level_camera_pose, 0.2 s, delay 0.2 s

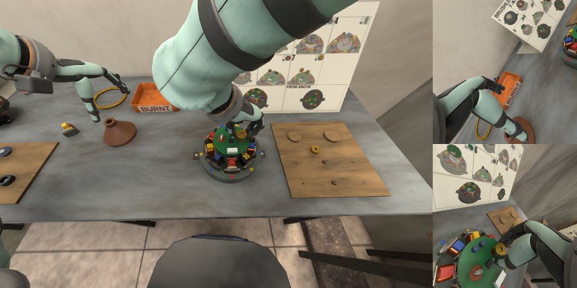R 57 281 212, -1 100 1, 97 0 25, 24, tips 13 21 105, 20 57 105, 6 58 105. L -246 227 263, 0 100 0, -31 0 -95, 81, tips 13 10 103, 18 -89 104, 3 -90 105. Base. Head 3 41. Camera 1231, -1 84 54, 100 1 0
R514570303499600501597500525024t500500500i500500500m500500500 L438557316500600500469500405081t500500500i500500500m500500500 B500500500 E500500

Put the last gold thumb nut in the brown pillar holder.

R514570303499600501595500530020t500503499i500498500m500497500
